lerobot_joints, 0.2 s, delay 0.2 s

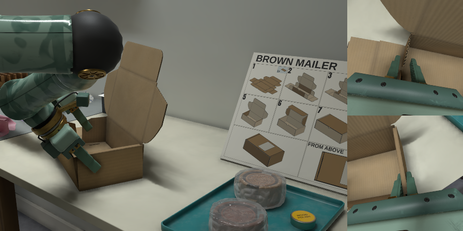R joints 103 19 -120 125 68 -99 151, 462 -68 837, 62 -1 -79, -2 -100 0, 9. L joints 100 48 -111 121 67 -78 107, 526 195 845, 52 -2 -86, -4 -100 0, 26. Torso joints 255. Base. Camera 220 -890 1196, 46 84 -28, 88 -47 0
{"right_j1.pos": 102.8, "right_j2.pos": 19.0, "right_j3.pos": -119.7, "right_j4.pos": 125.3, "right_j5.pos": 68.2, "right_j6.pos": -99.3, "right_j7.pos": 151.3, "right_grip.pos": 8, "left_j1.pos": 100.5, "left_j2.pos": 47.7, "left_j3.pos": -111.1, "left_j4.pos": 120.6, "left_j5.pos": 67.0, "left_j6.pos": -77.5, "left_j7.pos": 106.8, "left_grip.pos": 24, "t1.pos": 255.1, "forward.pos": 0.0, "left.pos": 0.0, "turn_left.pos": 0.0}

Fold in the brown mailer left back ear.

{"right_j1.pos": 102.7, "right_j2.pos": 19.1, "right_j3.pos": -119.8, "right_j4.pos": 125.3, "right_j5.pos": 67.9, "right_j6.pos": -99.3, "right_j7.pos": 151.4, "right_grip.pos": 0, "left_j1.pos": 101.5, "left_j2.pos": 48.3, "left_j3.pos": -110.9, "left_j4.pos": 122.1, "left_j5.pos": 68.3, "left_j6.pos": -78.6, "left_j7.pos": 107.3, "left_grip.pos": 24, "t1.pos": 255.0, "forward.pos": 0.0, "left.pos": -0.1, "turn_left.pos": 0.0}
